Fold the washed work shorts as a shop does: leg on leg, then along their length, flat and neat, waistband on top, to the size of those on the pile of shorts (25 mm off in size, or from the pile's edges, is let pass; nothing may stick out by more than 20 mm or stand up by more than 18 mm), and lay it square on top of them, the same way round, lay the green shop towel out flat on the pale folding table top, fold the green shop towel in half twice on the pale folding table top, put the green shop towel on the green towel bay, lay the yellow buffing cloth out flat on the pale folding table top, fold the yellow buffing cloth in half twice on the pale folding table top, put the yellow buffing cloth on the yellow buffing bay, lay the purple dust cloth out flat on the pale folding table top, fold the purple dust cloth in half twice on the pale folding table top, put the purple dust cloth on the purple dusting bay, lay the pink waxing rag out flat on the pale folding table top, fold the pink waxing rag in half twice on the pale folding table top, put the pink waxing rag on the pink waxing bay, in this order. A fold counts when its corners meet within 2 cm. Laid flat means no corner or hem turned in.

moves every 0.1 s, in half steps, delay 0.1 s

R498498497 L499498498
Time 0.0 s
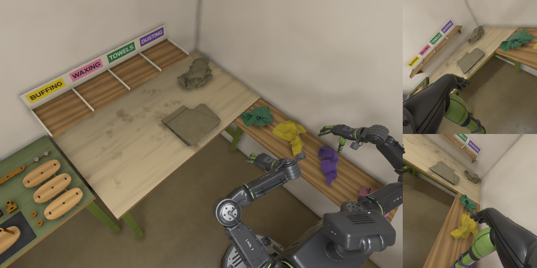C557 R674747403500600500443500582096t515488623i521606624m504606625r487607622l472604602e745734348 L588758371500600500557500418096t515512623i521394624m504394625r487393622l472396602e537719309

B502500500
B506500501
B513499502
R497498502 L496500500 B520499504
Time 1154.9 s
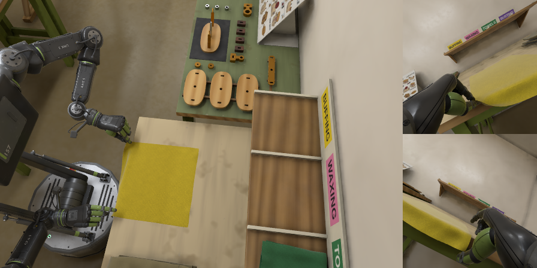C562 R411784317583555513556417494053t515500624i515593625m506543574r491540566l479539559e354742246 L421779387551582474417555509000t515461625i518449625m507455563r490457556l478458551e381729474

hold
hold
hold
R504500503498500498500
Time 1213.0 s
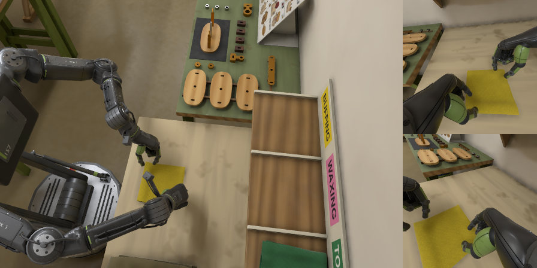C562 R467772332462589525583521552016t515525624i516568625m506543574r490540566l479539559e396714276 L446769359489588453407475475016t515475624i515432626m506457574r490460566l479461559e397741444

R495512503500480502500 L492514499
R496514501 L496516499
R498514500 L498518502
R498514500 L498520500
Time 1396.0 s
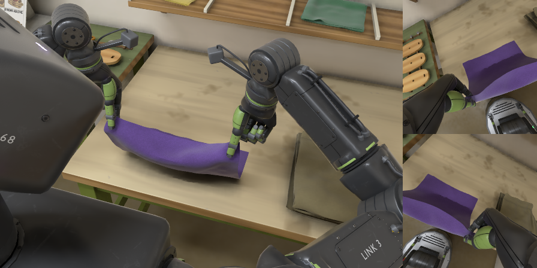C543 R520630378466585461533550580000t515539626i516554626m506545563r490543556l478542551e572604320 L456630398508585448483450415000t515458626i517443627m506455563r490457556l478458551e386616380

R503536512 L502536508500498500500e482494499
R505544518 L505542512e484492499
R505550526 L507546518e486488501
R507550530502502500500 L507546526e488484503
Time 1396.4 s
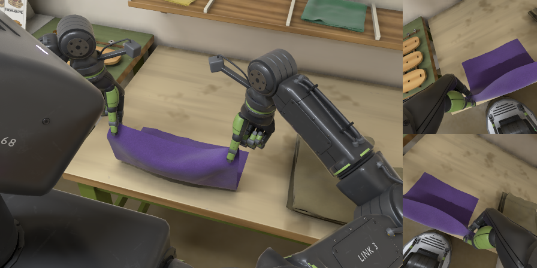C543 R521637381465585461534550580000t515539626i516554626m506545563r490543556l478542551e572607320 L456637399508585448484450415000t515458626i517443627m506455563r490457556l478458551e383616379

R508544536 L510544534502500500500
R510538542504500498500 L512540541504500498500
R512536545506500498500 L514540547504500498500
R514536545 L514540551506500500500
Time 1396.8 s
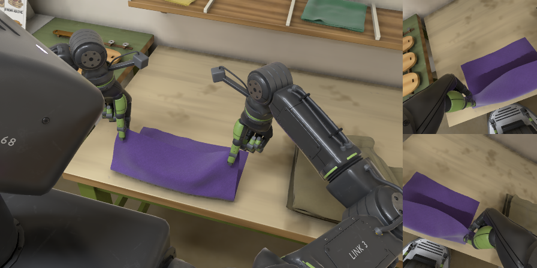C543 R523647389465586462534549580000t515539626i516554626m506545563r490543556l478542551e569611322 L459647407508586449484450415000t515458626i517443627m506455563r490457556l478458551e383615380

R516538545504500498500 L516538549506500500500
R514538547506500498500 L514538545506498500500
R512538549506500498500 L514536545506498498500
R512536547506500498500 L512534543506500498500
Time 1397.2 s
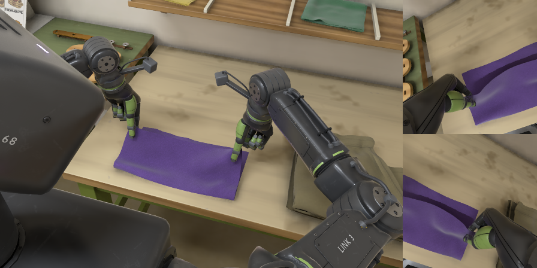C543 R526656400466587465535547581000t515539626i516554626m506545563r490543556l478542551e564614326 L462656418508587451484453413000t515458626i517443627m506455563r490457556l478458551e389617381

R512532543506500498500 L512530541506500500500
R512526537 L510526540506500500500
R512518531504502498500 L510518534
R509510524504502498500 L509512524
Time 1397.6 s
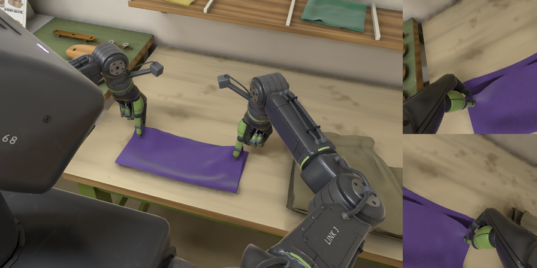C543 R529664409467588467535544583000t515539626i516554626m506545563r490543556l478542551e559615331 L465664428509589454483456412000t515458626i517443627m506455563r490457556l478458551e396618381

R504504510 L507504512
hold
hold
L498498498502500500500
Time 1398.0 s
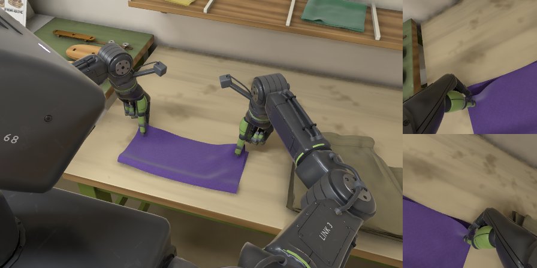C543 R531666413468589468536543583000t515539626i516554626m506545563r490543556l478542551e557615333 L467665432509589455483457411000t515458626i517443627m506455563r490457556l478458551e399617382

hold
hold
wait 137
R500498500
R506498504502498500500 L502496506502500498500
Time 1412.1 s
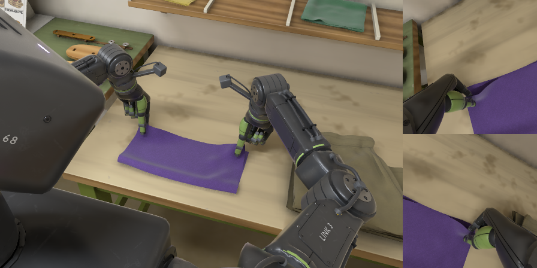C543 R531666413468589468536543583000t515539626i516554626m506545563r490543556l478542551e557615333 L466666432509589456483457411000t515458626i517443627m506455563r490457556l478458551e399617382

R512498509 L505496514
R512504509 L505502514502500500500
R506510504 L502508508
L500506502
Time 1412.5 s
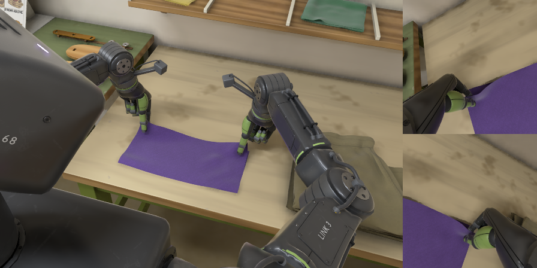C543 R533666415468589469535542584000t515539626i516554626m506545563r490543556l478542551e556615334 L467666434509589456483458411000t515458626i517443627m506455563r490457556l478458551e401617382

R500500498
hold
L498498498
hold
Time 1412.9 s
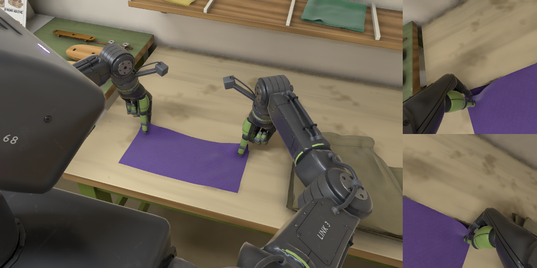C543 R533667415468589469535542584000t515539626i516554626m506545563r490543556l478542551e556615334 L467667435509590457483459411000t515458626i517443627m506455563r490457556l478458551e401617382

hold
R498494498t501514495i502487495 L500494500t501485495i501515495
R496488498t501506497i501495498m500499503r500499502l500499501 L502492502t501494498i500507497m500501503r500501502l501501502
Rt500494499i499507500m500500506r500499503l500499503 L502494500498500500500t501508499i500496499m500501506r500502507l501503504
R500494498498500500500t500488499i499513499m500499510r500499506l500499505 L500496498t501514499i499487500m500501506r500502505l501502507
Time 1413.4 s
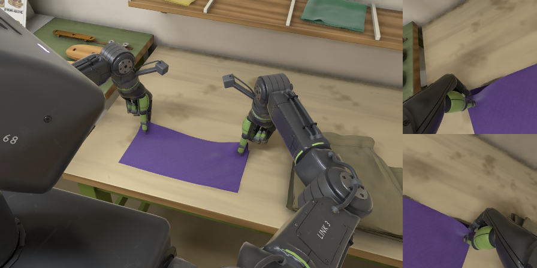C543 R533666415468589469535542584000t515539625i516554626m506544565r490542557l478541552e556615334 L468666435509590456483458411000t514458626i516443627m506455565r490458557l478459552e402617382

R500498498t500486499i499514499r500499505l501499504 Lt501517498i499488499r500501503
R498498498500500500500t500491500i499509500 Lt500511499i499493499m500500502r500500502l500500504
R498498498t500497500m500500502r500500502l500500502 Lt500504500m500500502
Rr500500502l500500502 Lm500500502r500500502
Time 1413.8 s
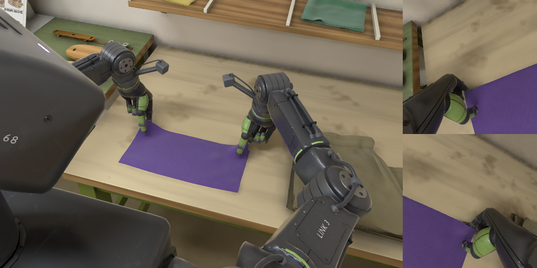C543 R533666415468589468535543583014t515526624i515567625m506543573r490541563l479540556e555615334 L468666435509589456483457411014t515474624i515433625m506456570r490460563l479460559e402616382

Rr500500502 Lm500500502r500500502
R500498500i500499500r500500502l500500502 Lm500500502r500500502
R502496504504498498500e500492504 L500498504504502498500m500500502r500500502
R504496510508498498500 L500496510508504498500m500500502
R509494514510496498500r500499501l501499501 L499494516512504497500
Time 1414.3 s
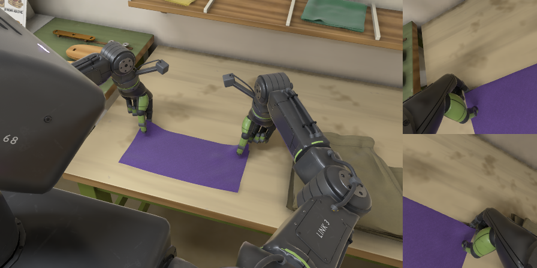C543 R533666416469590469535541584014t515526624i515567626m506543574r490541565l478540559e556614334 L468666436509590457482459411014t515474625i515433625m506456573r490460565l479461559e402617382

R513494517512496495500 L497492522514506497500
R517490521518496493500 L495492528518506497500
R521488523520494493500 L496490532520506495500
R517482517520494493500 L495484522520506495500
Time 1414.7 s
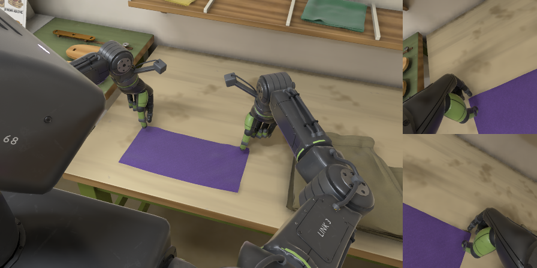C543 R536665420472593477534532588014t515526624i515567626m506543574r490540566l479539560e556614334 L468665441510593466478468408014t515474625i515433625m506456574r490460566l479461559e401616382

R510476510518496493500 L495478514520504495500
R504472502514496495500 L496472506514504495500
R500470498510496498500 L498470500510504498500
R500466496508496498500 L500468498
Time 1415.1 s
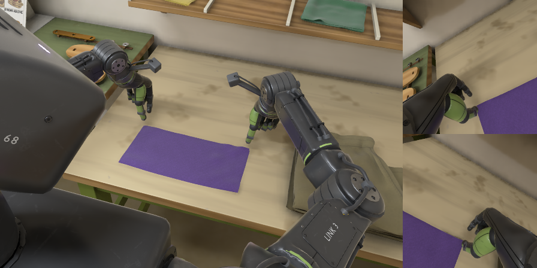C543 R539661423477597487531519593014t515526624i515567626m506543574r490540566l479539560e559613331 L467661446512597478474481405014t515474625i515433625m506456574r490460566l479461559e397616382

R502466496506498498500 L498468498506502498500
R500470496504498500500 L498470498
R500476498504498500500 L498474496504502500500
R500484498 L500482496
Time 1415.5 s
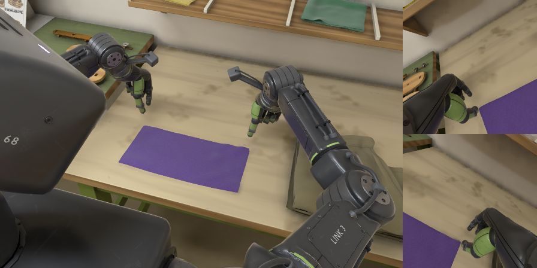C543 R539654423479597492529514595014t515526624i515567626m506543574r490540566l479539560e562611330 L467655446513598482472486405014t515474625i515433625m506456574r490460566l479461559e395615382

hold
hold
hold
R491498486500492500500 L504498492500496498500
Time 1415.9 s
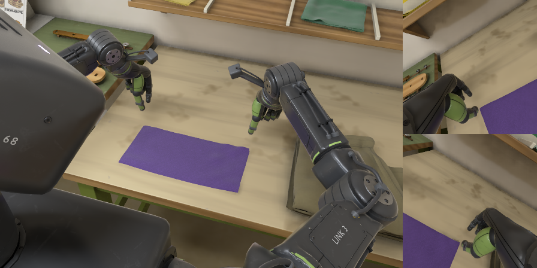C543 R539653423479598493529513595014t515526624i515567626m506543574r490540566l479539560e562611329 L467653446512598483471487405014t515474625i515433625m506456574r490460566l479461559e395614382

R485498475498486498500 L509498484500492498500
R480500465498480498500 L513498477500488500500
R476500459498476500500 L515498475500484500500
R472500453498470500500e517500479 L517500471500480500500
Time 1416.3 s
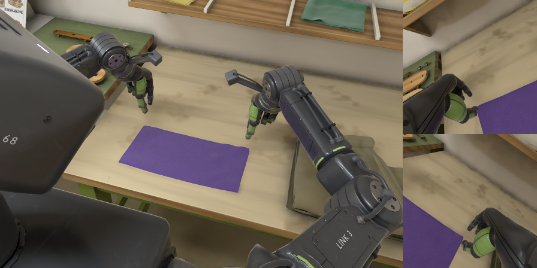C543 R535654417481598489516514598014t515526624i515567626m506543574r490540566l479539560e565612326 L470653442515598484479487403014t515474625i515433625m506456574r490460566l479461559e395616382

R470500451496468500500 L515504469500480500500
R470504449496466500500 L515504469500480500500
R472506451496466500500 L515506471500478500500
R472504455498466498500 L515504473500478500500
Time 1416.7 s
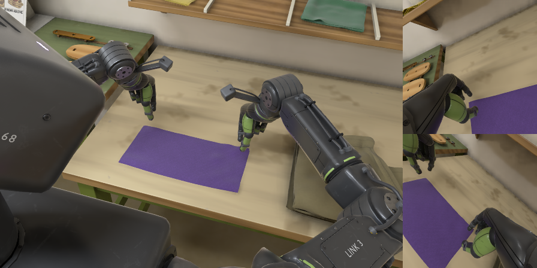C543 R529655406485597482491517598014t515526624i515567626m506543574r490540566l479539560e569613321 L473655436517598486495487401014t515474625i515433625m506456574r490460566l479461559e397618381

R474504461498468498500 L511506477498478500500
R474504465496466500500 L509508480498478500500e514504501
R478504469496466500500 L507510480500480500500
R481506473496468500500 L507510482500480500500
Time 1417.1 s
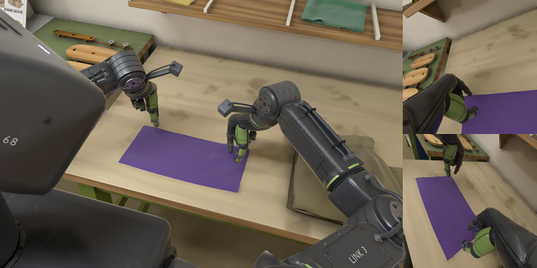C543 R524656399491597477467519593014t515526624i515567626m506543574r490540566l479539560e570614319 L476657432519597489511486402014t515474625i515433625m506456574r490460566l479461559e399620381

R483510475496466500500 L507510484500478500500
R485514479498466498500 L505512488500478500500
R489514483498468498500 L504514490500480500500
R491514488496468500500e491498514 L504514492500480500500
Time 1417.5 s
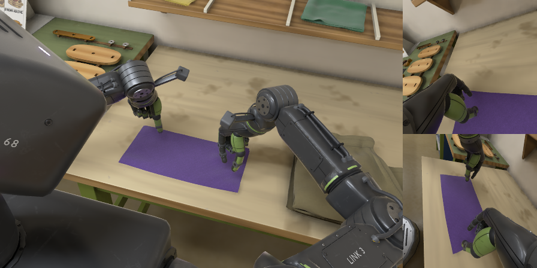C543 R522659394497597474448521583014t515526624i515567626m506543574r490540566l479539560e569615320 L477659429521597492525486404014t515474625i515433625m506456574r490460566l479461559e402621380

R492514494496468500500 L502514492500480500500
R496518498498474498500 L500518496500484500500
R498526496500484498500 L498524498500488500500
R498530498500492500500 L496530498
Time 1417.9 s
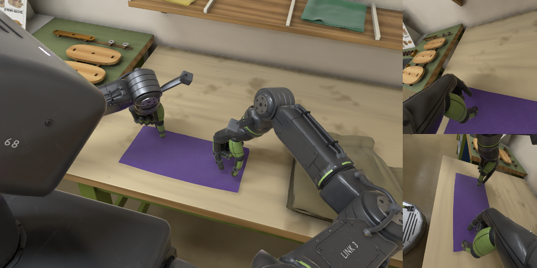C543 R521664393504596472431523569014t515526624i515567626m506543574r490540566l479539560e567616322 L478664429522597494538486409014t515474625i515433625m506456574r490460566l479461559e406625379

R498530498 L496530496
R498518498 L496518498
R498506498
hold
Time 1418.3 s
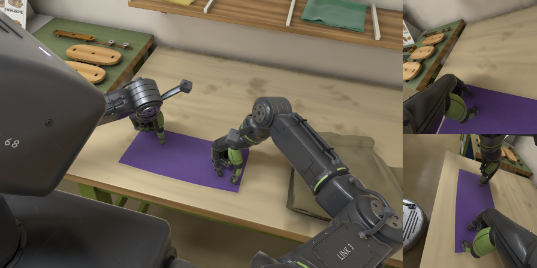C543 R521668393504596472430523568014t515526624i515567626m506543574r490540566l479539560e566618322 L477669428522597495539486409014t515474625i515433625m506456574r490460566l479461559e406627378

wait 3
L500498498
R498500498 L500500498
L498502498
R498502498 L498504498
R500504498 L498504498
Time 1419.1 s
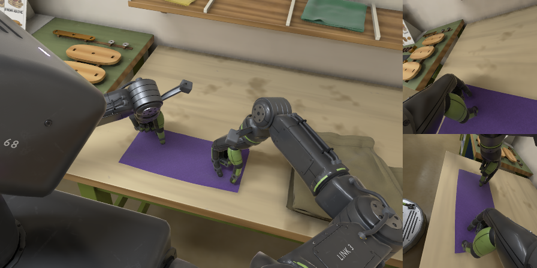C543 R521668393504596472431522568013t515526624i515567626m506543574r490540566l479539560e566618322 L477669428522597495539487409014t515474625i515433625m506456574r490460566l479461559e406627377

L498504496498500500500i500500501
R498502496498504500500 L500504498498502500500
R491504486498510498500i499502499 L506504504498510500500
R485504479500518498500 L512506507498518500500
R481502475500520500500i499503500 L514504509500520500500
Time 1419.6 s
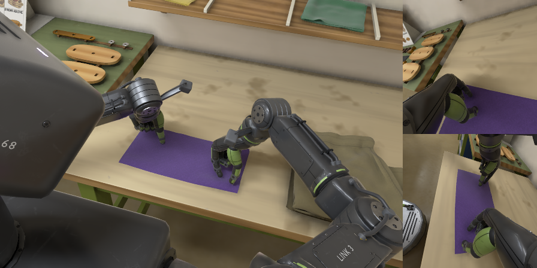C543 R520669392503596472433523571013t515526624i515565625m506543574r490540566l479539560e566618321 L478669429522597494536486408013t515474625i515435625m506456574r490460566l479461559e406626378

R479502475500520500500 L514504507500520500500i499496501
R479502477498522500500 L514502507498522500500
R479504477498522500500i500503501 L514502507498522500500i499495501
R477504479500520500500 L514504507500520500500i499495501
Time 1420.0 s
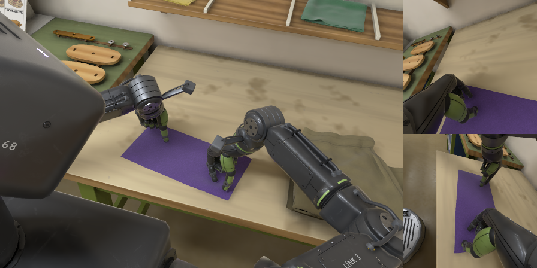C543 R516669388499596472445522580013t515526624i515566624m506544574r490540566l479539560e568620317 L481669431520597491522486403013t515474625i515436625m506456574r490460566l479461559e407625378

R477504479500520500500 L516504507500520500500i499495501
R477504479498520500500i499503501 L516504505500520500500i499494501
R475504479498522500500 L516504505500522500500
R475504481498522498500i499503501 L516504503498522498500
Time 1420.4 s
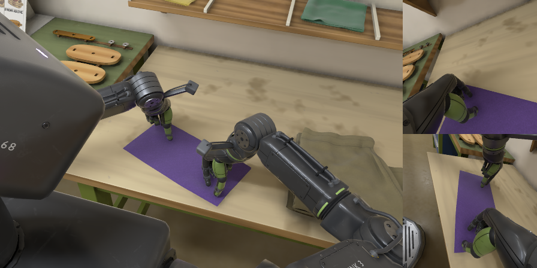C543 R512669384494596473457522588013t515526624i515567625m506544574r490540566l479539560e570621315 L484669433518598488507487401014t515474625i515434626m506456574r490460566l479461559e408624379

R473506481498520498500 L518504501498520498500i500495500
R471506481498520500500i500503501 L518504501500520500500
R471504483498520500500 L518504501500520500500
R473504483498520500500 L520504499498522500500
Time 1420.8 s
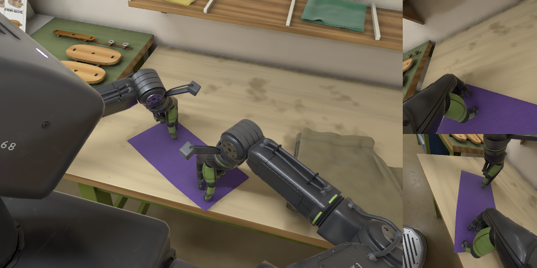C543 R506669381490596475474522594013t515526624i515567625m506544574r490540566l479539560e569623314 L489669434516598485490487401015t515474625i515432625m506456574r490460566l479461559e411622379

R471504485498520500500i500503501 L518502499498522500500
R471504487498520500500 L518502497500520500500
R471504489498520500500 L520504497500520500500i500498501
R471504489498522500500 L520504497500520500500
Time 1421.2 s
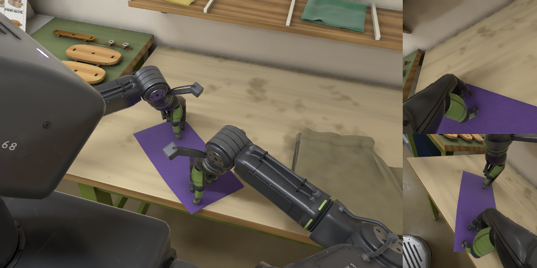C543 R501668379486596476486522597014t515526624i515567626m506544574r490540566l479539560e567625315 L492669434514597483477486404015t515474625i515431625m506456574r490460566l479461559e413622379

R471504489498522500500 L520504495500520500500
R470504491498520500500 L518504493498522500500i499498501
R470504493498520500500i499503501 L518504491498522500500
R472504493498520500500 L520504491498520500500i499498500
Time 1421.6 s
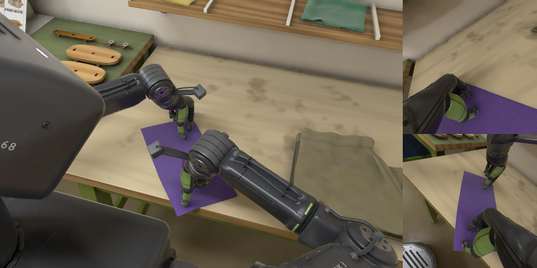C543 R495668378482596479502522598014t515526624i515567626m506544574r490540566l479539560e563628317 L496669434511598481463486408014t515474625i515432626m506456574r490460566l479461559e416620379

R472504493498520500500 L520504491500520500500i500498500
R470504495498520498500 L517504489500520500500
R470504497498522498500 L519502487498522500500
R470504499498522500500i500502500 L519502487498522500500
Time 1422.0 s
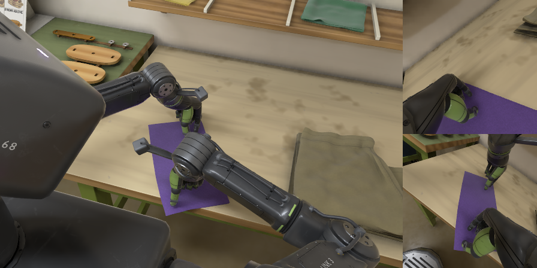C543 R489668378479596482518522596014t515526624i515568626m506544574r490540566l479539560e557632322 L501669432508598479448486416014t515474625i515433625m506456574r490460566l479461559e421619379

R472504499498520500500 L517504487500520500500i500499501
R472504499500520500500 L517504487500520500500
R472504501500520500500 L517504485500520500500
R472502503498520500500i500502500 L515504483500522500500i499498500
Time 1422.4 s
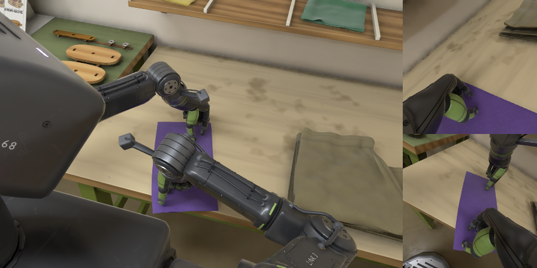C543 R484668378477596485531522592014t515526624i515567626m506544574r490540566l479539560e552634324 L504669430505597478437486423014t515474625i515434626m506456574r490460566l479461559e424618379

R474504505498522500500 L515504483498522500500i499497500
R474504507500522500500 L517504483498520500500
R474502505500520500500 L517502481500520502500
R474502507498520500500 L515502481500520502500
